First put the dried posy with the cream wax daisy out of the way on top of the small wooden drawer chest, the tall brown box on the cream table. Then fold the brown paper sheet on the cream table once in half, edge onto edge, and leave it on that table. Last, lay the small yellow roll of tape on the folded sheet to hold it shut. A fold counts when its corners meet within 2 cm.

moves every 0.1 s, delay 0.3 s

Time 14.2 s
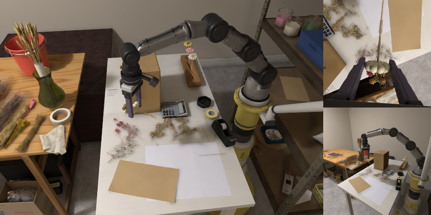C544 R475662422500600500455500411051e544593446

R498476545501511500500
R498480547501512500500
R498485549500513500500
R498491550500513500500
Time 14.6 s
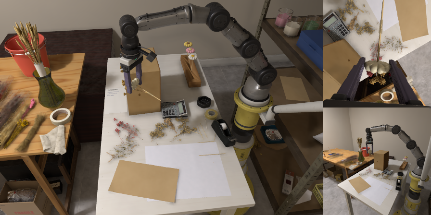C544 R475649440500600500442500418051e546588455

R498495551501513500500
R498499551501513500500
R498501551500513500500
R498503551500513500500
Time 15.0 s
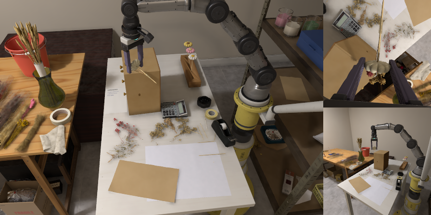C544 R474644462500600500427500432051e547586465

R498503551501513500500
R497503551501513500500
R497505548500513500500
R498509539500511500500
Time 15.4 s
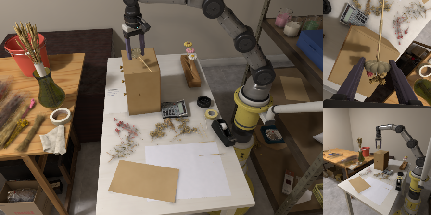C544 R473645485500600500415500448051e545588476

R499514528501508500500
R499519518501504500500
R500521510
R500518505
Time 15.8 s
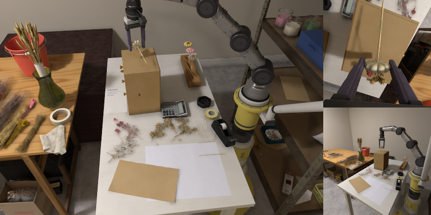C544 R473649502500600500407500462051e543592484

R500514501
R500507500
R500502499500500500523
hold
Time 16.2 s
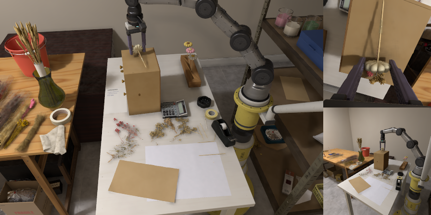C544 R473657505500600500407500463051e543593486

hold
hold
hold
hold
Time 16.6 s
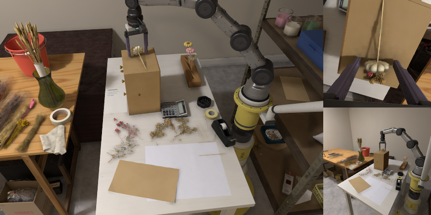C544 R473658505500600500407500463074e543593486

R500494500
R500485500
R500471500
R500462498500501500503
R503463484500502500500
R506472469500504500500
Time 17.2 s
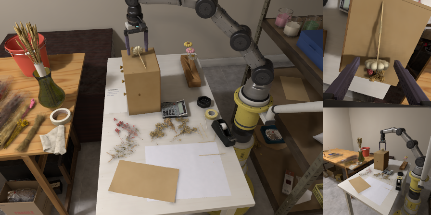C544 R473653505500600500407500463074e543592486

R509486457500506500500
R510500450500507500500
R510505448500507500500
R510505448499507500500
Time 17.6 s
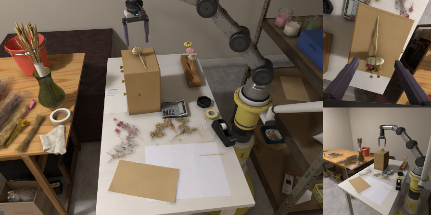C544 R474639496500600500405500468077e546588479

R510506448499507500500
R511508448500508500503
R511511448500508500500
R510515449499507500500
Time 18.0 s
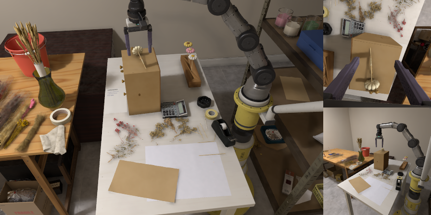C544 R479641473500600500402500478077e552582469

R509519451499506500500
R509521452499506500500
R509525454500505500500
R509528456500505500500
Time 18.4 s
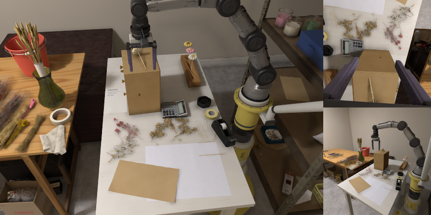C544 R483646450500600500401500489080e555581459

R509531457499505500500
R508533459499505500500
R508535460500504500500
R508535460500504500500
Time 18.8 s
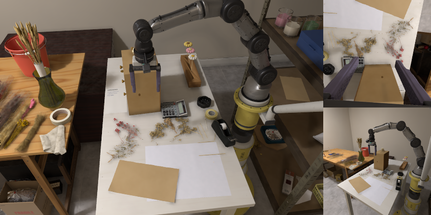C544 R487658430500600501400500498080e555583450

R507535460499505500500
R507535461499505500500
R508535461499504500500
R508535460499504501500
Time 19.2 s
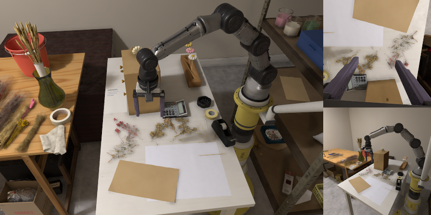C544 R490673412500600501400500504080e552589440

R508535460500504501500
R508535461500505500500
R507533463499505500500
R506529467499504500500
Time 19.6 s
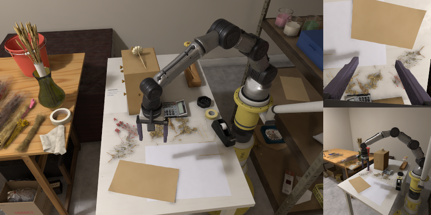C544 R493689394500600500401500511080e549598429

R505521476
R503513486500501500500
R501505493
R500501498
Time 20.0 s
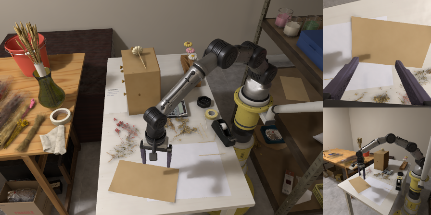C544 R496703379500600500402500518080e547609419

hold
hold
R494504502
R488509503
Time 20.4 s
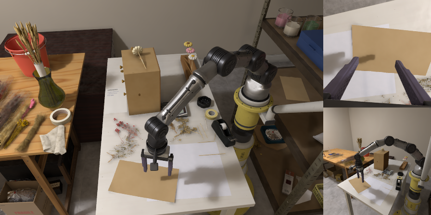C544 R497705377500600500402500518080e547610418

R479517504
R473523505
R477527505
R485527503499501500500
R492524501
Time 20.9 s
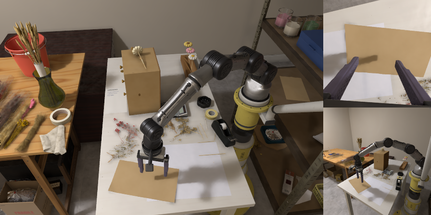C544 R490710378501600501402500518080e541619418

R497520500
R499515500
R500511500500500500495
R502508500
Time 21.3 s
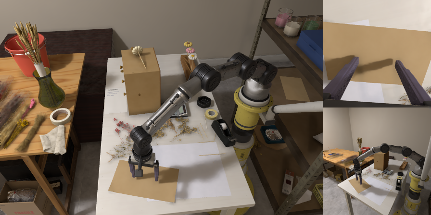C544 R484721379501600500402501519080e537628417

R505507501501499499493
R506508500
R505508501
R505508501
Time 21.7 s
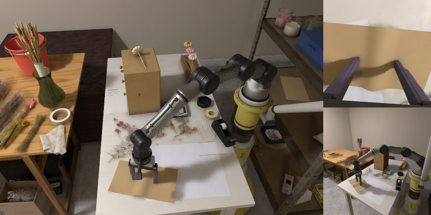C544 R483723379500600499402500519070e537628417

hold
hold
R506507501500500499496
R507507501500500500490
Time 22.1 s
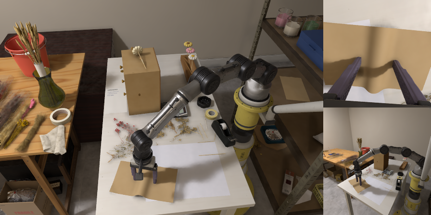C544 R484723379500600500402500518068e537628417

R507507501
R507507501501500499490
R507506501501500499490
R506506501501500500495
R507505501
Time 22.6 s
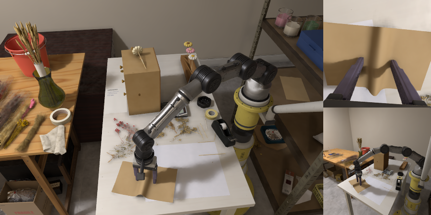C544 R486723378500600499402500518052e538627417

R506505501500500499496
R505504501
R503503501501500500496
R503499501
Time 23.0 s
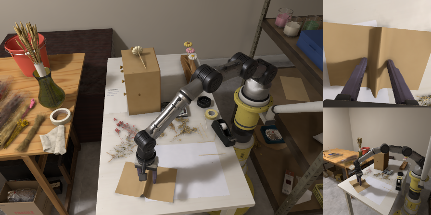C544 R487723378500600500402500519040e539626417

R502496501501500500492
R501493500500500500500
R501491499500500500494
R500491500
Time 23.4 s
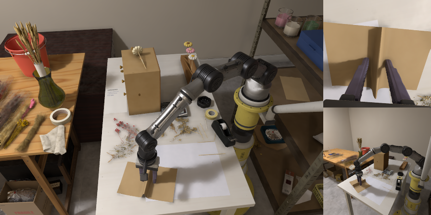C544 R488723378500600500402500519029e539625417

R500491500500500500490
R500490500500500500490
R500490500500500500494
R500490500500500500494
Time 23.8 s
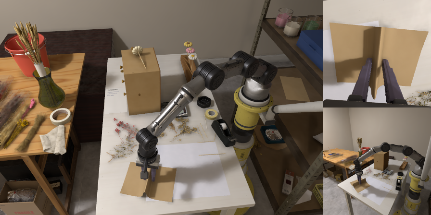C544 R488719378500600500402500519015e540622417

R500490500500500500495
R500489500
R500489500
R498488500500498503500
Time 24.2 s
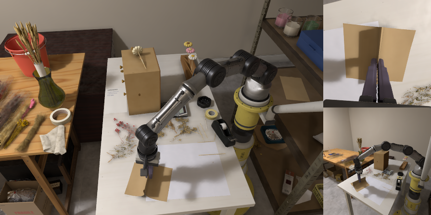C544 R488715378500600500402500519002e541620418

R495487499500495506500
R490483498499491509500
R487481498499489512500
R483482498500488514500
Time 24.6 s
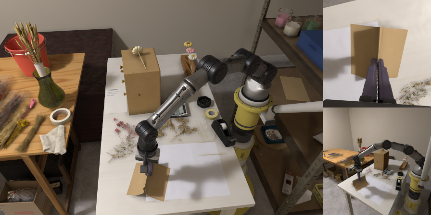C544 R488710378497600500401497516002e543615418

R481486497500488514500
R479490496499488514500
R478492496499488514500
R478494496500488514500
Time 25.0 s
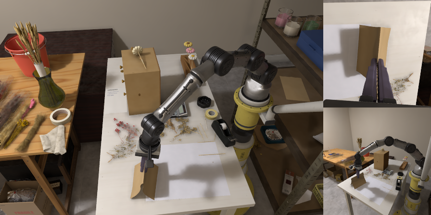C544 R481702377479598498402479500002e547609420

R479494496500490512500
R485496497500493509500
R491497498499496506500
R496499499
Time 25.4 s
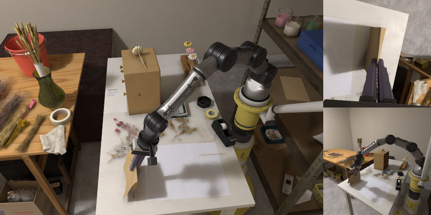C544 R472699376460591492410459483002e547608421

R499500501500499500500
hold
hold
hold
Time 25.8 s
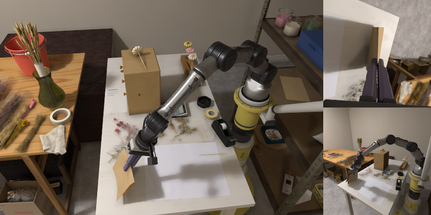C544 R468698375454588489414453479002e547608421

hold
R503504501
R507508502
R512514503e503496498
R515517504
R516519504
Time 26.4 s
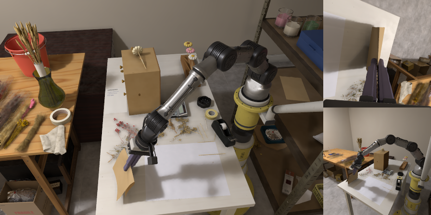C544 R469699376455588488414453478002e548607422

R516518503
R516518504
R514517504
R513516504
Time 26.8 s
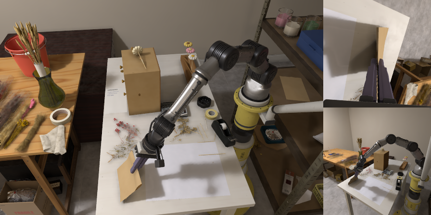C544 R476707377455588489414453478002e549607421

R511512503500500500518
R508507502
R505503501500500500536
R504501501
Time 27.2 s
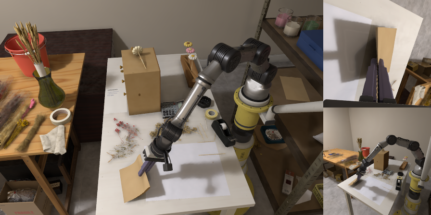C544 R482714379455588488414453478003e551608420

R505500501500500500536
R507500502
R507500502500500500521
R508499502
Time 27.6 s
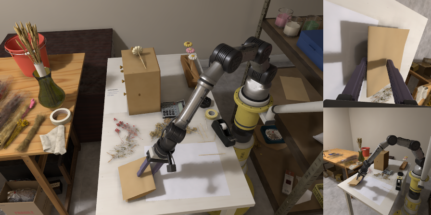C544 R484715379455588488414453478052e552608420

R508498503
R507497502501500497500
R506497502503500493500
R507494503504501488500
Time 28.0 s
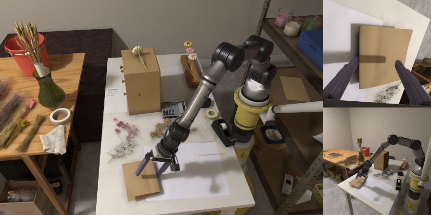C544 R488715380454588488414453478080e555607421

R509492503504500485500
R510490502504500483500
R510490502504500482500
R509489502504500483500
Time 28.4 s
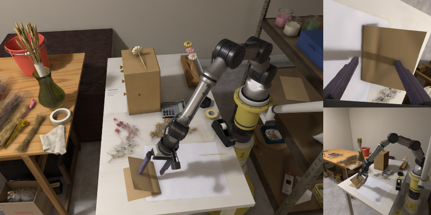C544 R490712381466594492409465477080e552604421

R508490502504500485500
R506492501503500489500
R503495501502498494500
R501498500501488497500
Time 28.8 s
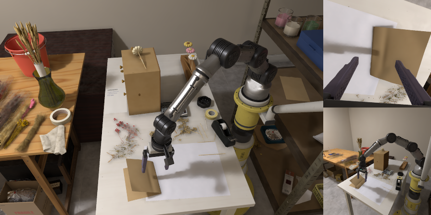C544 R495708382491600498403491476080e548606421

R500500500500477499500
R500501500500465500500
R500500500500455500500
R500500500500449500500
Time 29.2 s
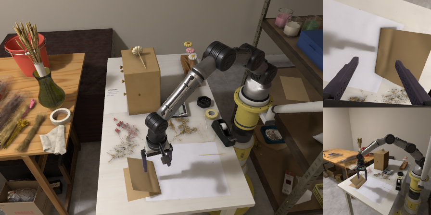C544 R496706382500600500407500464080e546607421

R500500500500447500500
R500500500500448500500
R499500500500451500500
R499500500500460500500
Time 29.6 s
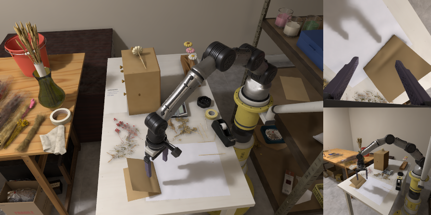C544 R496706382500600500451500413080e546607421

R500500500500471500500
R500500500500484500500
hold
hold
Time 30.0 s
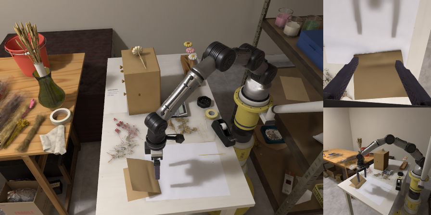C544 R496706382500600500516500401080e546607421

R500504500
R500510500
R499518500
R498524500
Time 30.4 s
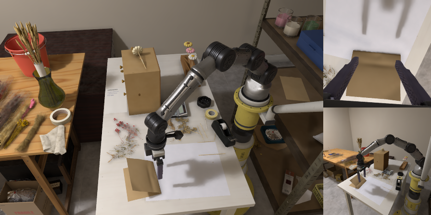C544 R496706382500600500524500403080e546608421

R498524500
R499520500
R499518500
R498516499
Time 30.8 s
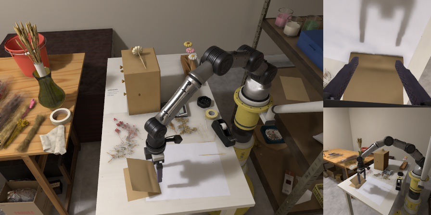C544 R495715382500600500524500403080e544613419

R498513499
R499510500
R500506500
R501504501
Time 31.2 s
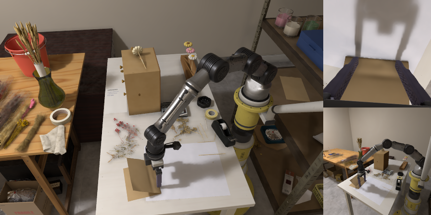C544 R495722382500600500524500403080e542618418

hold
hold
hold
R501497501
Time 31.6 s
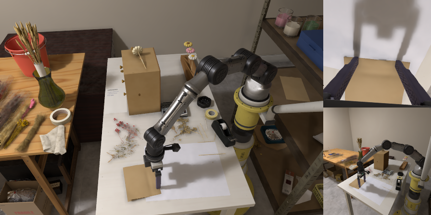C544 R494723382500600500524500403080e542618418

R502489502
R506476508500503500500
R513466516500506500500
R519463524500508500500
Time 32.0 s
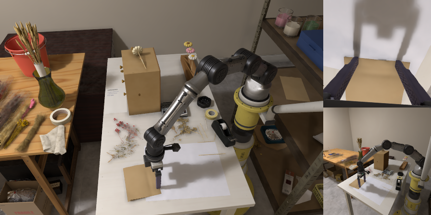C544 R495722382500600500524500403080e542616418

R524468530500509500500
R528477535500513499500
R530487539500516499500
R532494541501516500500
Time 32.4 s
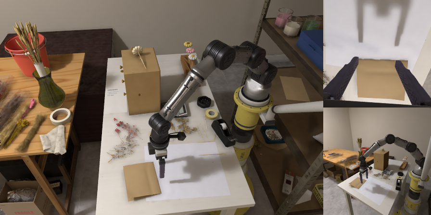C544 R501708390499600500515500401080e550600426

R533497542501515500500
R533498543500515499500e517477522
R533499542500516499500
R533499542501516500500
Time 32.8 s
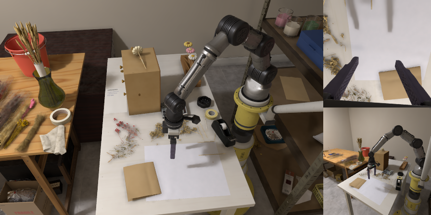C544 R515703407499600500492500400080e560587437

R533499542501515500500
R533498542500515499500
R533498542500515499500
R533499542501515499500
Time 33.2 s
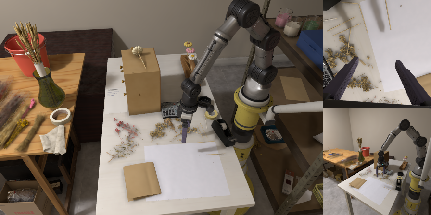C544 R530702426499600500469500405080e568579447

R533499542501515500500
R533498543501515500500
R533498542501515499500
R531499539501514499500
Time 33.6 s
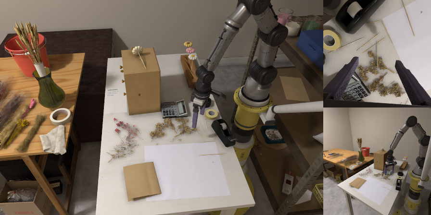C544 R544702444500600500447500415080e578574458

R527499535500513500500e530499517
R520499526500509500500e529502512
R512499516501505500500e517502505
R505499508e506500502
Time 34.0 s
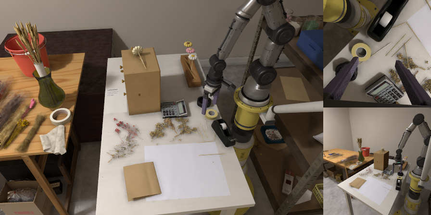C544 R559701462500600500430500429080e590572466

R501500503501501499500e501500500
hold
hold
R499506500
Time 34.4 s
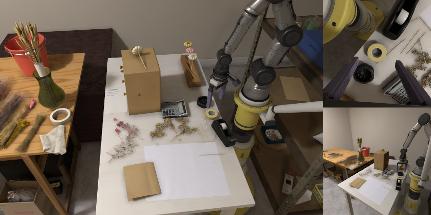C544 R563701468500600500425499434080e595572468

R499514500
R499525500
R499532501500500500497
R499533501
